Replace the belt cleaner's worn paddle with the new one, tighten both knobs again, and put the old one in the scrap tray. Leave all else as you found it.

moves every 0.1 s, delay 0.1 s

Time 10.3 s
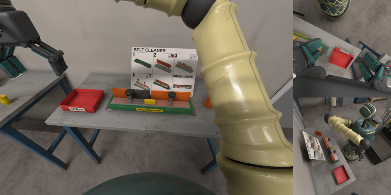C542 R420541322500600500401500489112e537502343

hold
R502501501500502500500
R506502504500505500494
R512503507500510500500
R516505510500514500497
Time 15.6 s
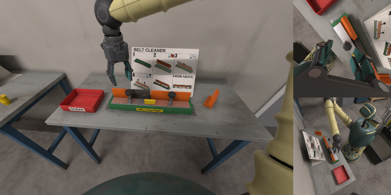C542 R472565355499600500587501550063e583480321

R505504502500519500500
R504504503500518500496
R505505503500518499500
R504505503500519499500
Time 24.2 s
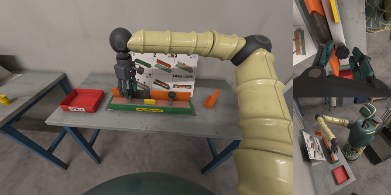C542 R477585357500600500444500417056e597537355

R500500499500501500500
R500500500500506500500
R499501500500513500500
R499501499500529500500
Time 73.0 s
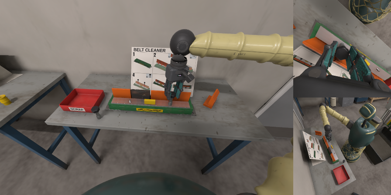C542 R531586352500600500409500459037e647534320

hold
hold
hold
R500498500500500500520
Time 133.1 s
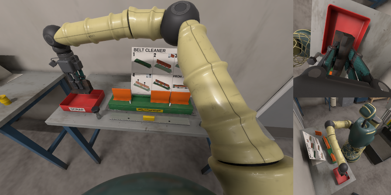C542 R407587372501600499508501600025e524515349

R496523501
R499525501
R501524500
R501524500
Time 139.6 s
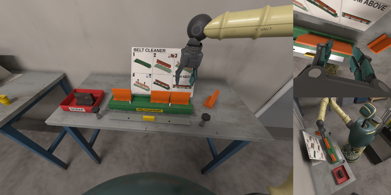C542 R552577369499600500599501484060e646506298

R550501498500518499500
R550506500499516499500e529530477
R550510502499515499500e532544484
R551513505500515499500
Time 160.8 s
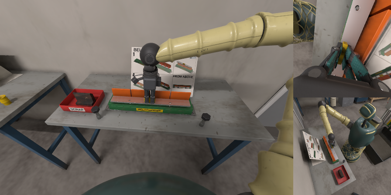C542 R504597355500600500508500600012e619511331

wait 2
R499499500
R499500500
R500501499
R500502499
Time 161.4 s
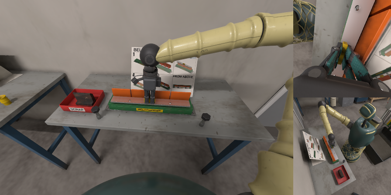C542 R504598355500600500508500600012e618512332

R500503499
R500504499
R500503499
R500502499
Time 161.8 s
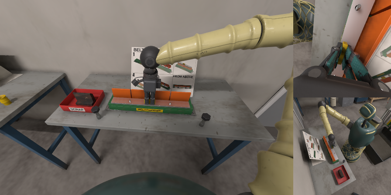C542 R504600355500600500508500600012e618512332

R500502499
hold
R499501499
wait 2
R499501499499500500514
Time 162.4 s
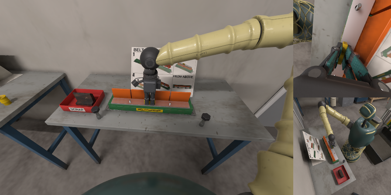C542 R504600355500600500508500600012e618512332

R499500499499500500518
hold
hold
hold
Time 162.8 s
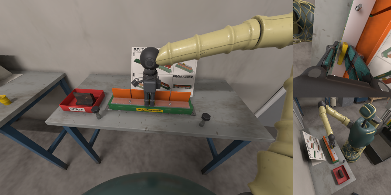C542 R503600355500600500508500600030e618512332

hold
R500500500
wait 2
R500496500
R500492501
R500485500
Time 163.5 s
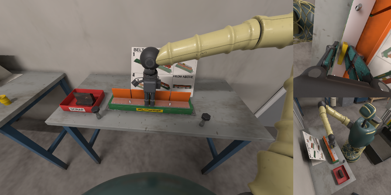C542 R504600355500600500508500600030e618512332

R500481500
R501477499
R502476499500499500505
R506477496500496500500
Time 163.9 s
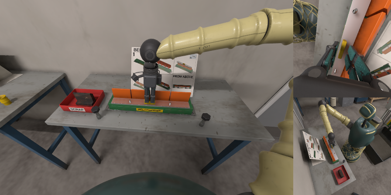C542 R504592355500600500508500600030e619510329

R511481492500492500500
R517484488500488500500
R521488485500485500503
R522493486500483499500
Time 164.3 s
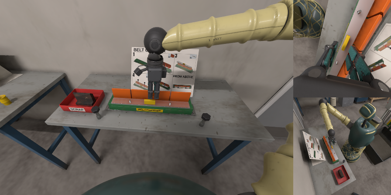C542 R510583351500600500494500600038e628510323

R521497489500482499500
R519500492499481499500
R519501493499481500503
R519501494500481500500
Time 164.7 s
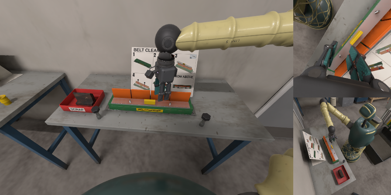C542 R519582346500600500467500594041e637516318

R519499494500481500500
R519499494500481499500
R519500494500482499503
R519501495500482500500e518518491
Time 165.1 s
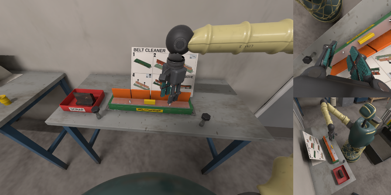C542 R527582344500600500441500581044e646522314

R519502494500481500500
R519502494500481499500
R519501493500482499504
R518501494499482500500
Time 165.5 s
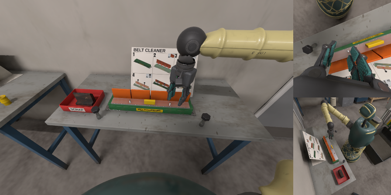C542 R535582341500600501423500564044e652528310

R518502494499481499500
R518502494500481499500
R518501494500481500503
R519500494500482500500
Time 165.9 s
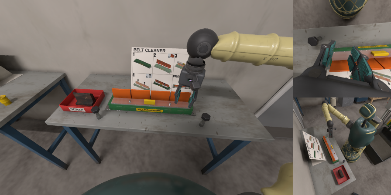C542 R544583338500600500407500537051e661536303

R519501495500482500500
R518501495500481499500
R518500495500481499503
R518500495500481500500
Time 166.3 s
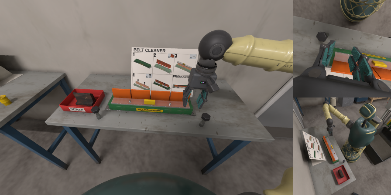C542 R551584336500600500401500513051e665541298

R518501494500482500500
R518501494500482499500
R517501494500481499503
R517502495500481500500
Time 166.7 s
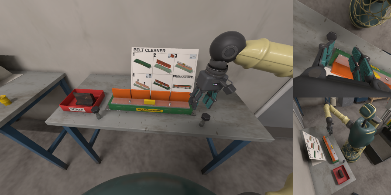C542 R561584333500600501402500481057e672548289

R519504496500483500500
R518512497500485499500
R515520497500487499500
R511524498500491499500
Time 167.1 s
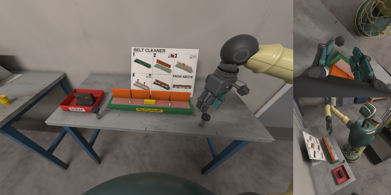C542 R568587332500600501409500459057e675554283

R507522498500494500504
R503518499
R501515499
R500514499500500499497
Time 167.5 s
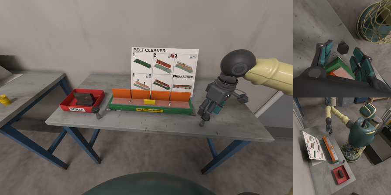C542 R571597331500600500413500450061e678561279

R500513499
R499510499
R499506499
hold
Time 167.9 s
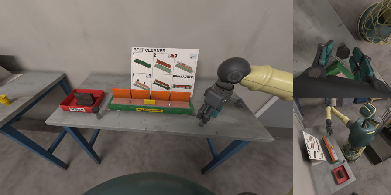C542 R572602331500600500413500450058e678562278

hold
R499500500
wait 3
R499499499500500500491
R498500499500500500484
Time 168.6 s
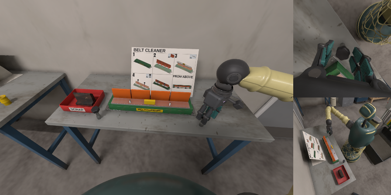C542 R571603331500600500413501450058e678562279

R498500499
hold
R499499500500500500460
R499499500500500500460
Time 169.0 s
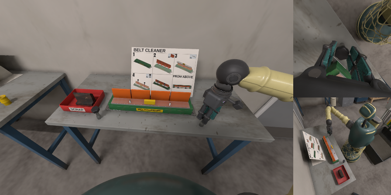C542 R571603331500600500413500450042e678562279

R499500500500500500490
R500500500500500500490
R500500500500500500490
hold
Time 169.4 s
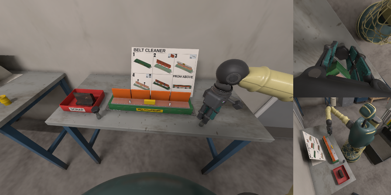C542 R571603331500600500413500450038e678562279

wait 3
R499497499
R499494499
R499489500e499500503
R498485501
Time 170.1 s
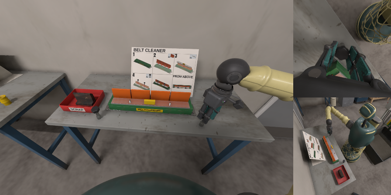C542 R571601330500600500413500450037e678561279

R496479503
R493473503
R490469503
R489469504
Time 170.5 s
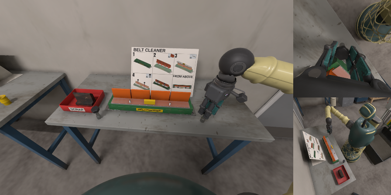C542 R569591331500600500413501450037e676556283

R486471506
R482476508
R478483511
R474490515
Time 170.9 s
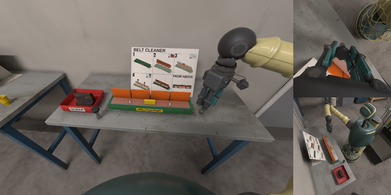C542 R562580334501600500413501450037e670546292

R471496517
R470498518
R470498517
R470498517e478487528
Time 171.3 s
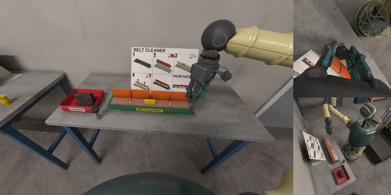C542 R550578342501600500413501450037e660537304

R469498518
R469498519
R472498516
R477500512
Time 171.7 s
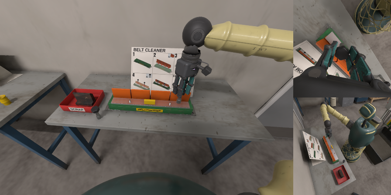C542 R538577348501600500413501450037e652533313

R485503508
R492505505
R497504502
R500503500
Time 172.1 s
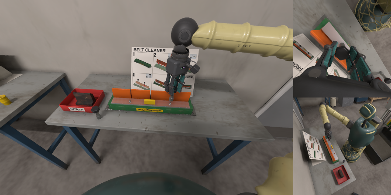C542 R531578352501600500413501450037e646530319

hold
hold
hold
hold
R499501499
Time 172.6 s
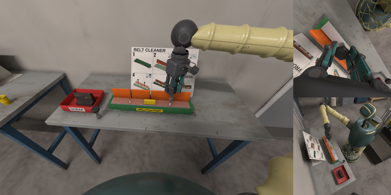C542 R531579353500600500413500450037e646531319

R500502499
R500503499
R500504499
R500505499
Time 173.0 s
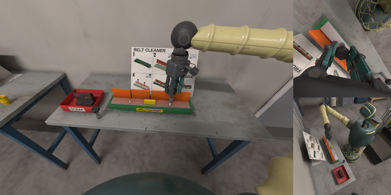C542 R531581352500600500413500450037e647531319

R500505499
R500504500
R500504500
R500504500
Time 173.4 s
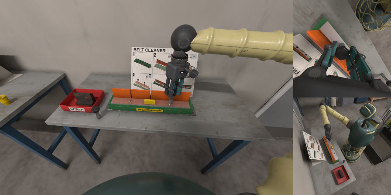C542 R531583352500600501413500450037e647532319

R500505499
R500505500
R499503499
R499502499
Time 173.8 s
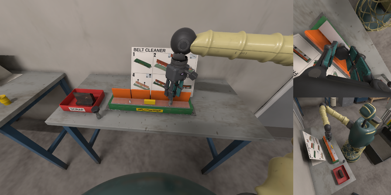C542 R531585352500600500413500450037e647533319

hold
hold
R500501499500506500500
R500501499500514500500
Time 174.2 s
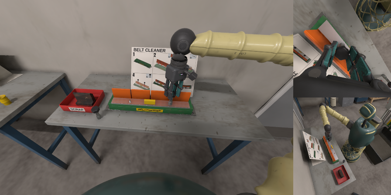C542 R531585352500600500413500451037e647533319

R500502499500529500500
R500502499500544500500
R500502499500551500500e499491496
R500502499500551500500
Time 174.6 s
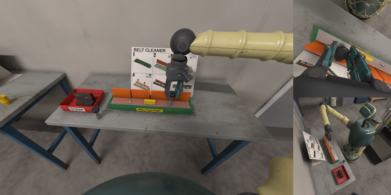C542 R531585353500600500400500508037e647529318

R500502499500552500500
R500502499500552500500
R500502499500552500500
R500502499500553500500
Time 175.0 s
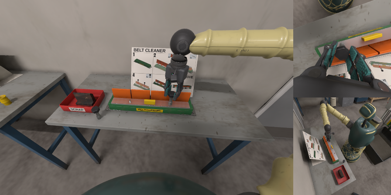C542 R531586353500600500427500569037e646525316

R500502499500553500500e498490494
R500502499500554500500
R501502499500555500500
R501502499500555500500
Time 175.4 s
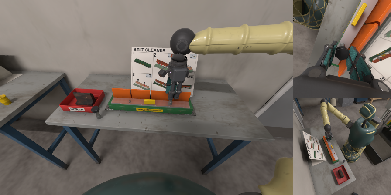C542 R531585353500600500498500600037e645519313

R501502499500545500500
R501503499500531500500
R500503499500530500500
R500502499500539500500e496490496
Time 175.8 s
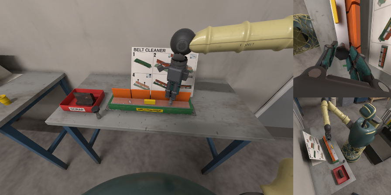C542 R532585354500600500555500583037e643513310

R500502499500546500500
R500502499500549500500
R500502499500549500500
R501502499499549500500
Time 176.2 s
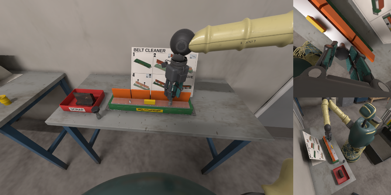C542 R532586353500600500598500521037e640505306

R501502498499549500500
R500502498500549500500e491482490
R500502498500549500500
R500502499500549500500
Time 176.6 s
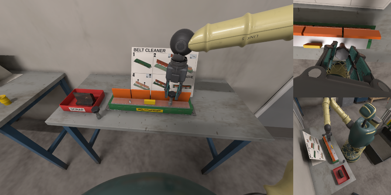C542 R532585353500600500587500451037e636497302

R500502499500549500500
R501502499500549500500
R501502499500549500500
R501502500500549500500e481476486
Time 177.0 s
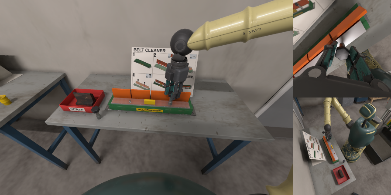C542 R532586353499600500541501409037e631489297

R501502500500537500500
R501502500500518499500
hold
hold
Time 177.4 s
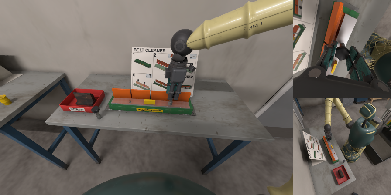C542 R532586353499600500500500400037e625482293

R501502500500500499520
hold
hold
R499500499500500500500
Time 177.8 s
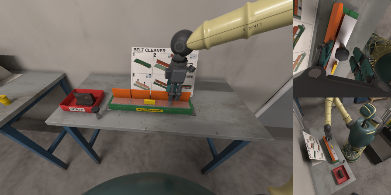C542 R532586353500600500500500400057e625482293

R499500499500499500500
R500499500500494500500
R500498500500485500500
R500498500500468500500
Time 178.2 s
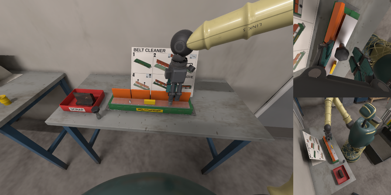C542 R532586352500600500511500401057e626483294

R500499499500454500500
R500501500500449500500e520529516
R499501500500448500500
R499500500500448500500
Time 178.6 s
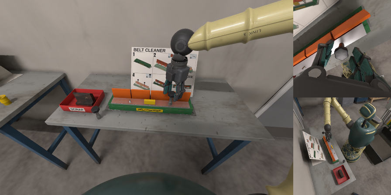C542 R532585353500600500575500433057e634494300

R499500500500448500500
R500501501500448500500
R500501501500447500500
R499500500500448500500e510523513
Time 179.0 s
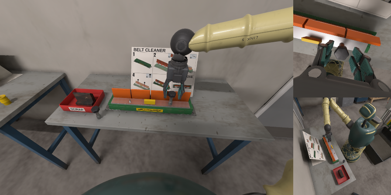C542 R532586353500600500600500496057e638501304

R499500499500448500500
R500501500500448500500
R500500500500448500500
R499500500500448500500
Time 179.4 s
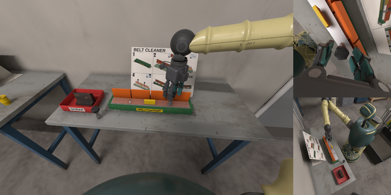C542 R532586353500600500573500568057e642510309

R499500500500447500500
R499500500500447500500e505518509
R500500499500448500500
R500501500500448499500
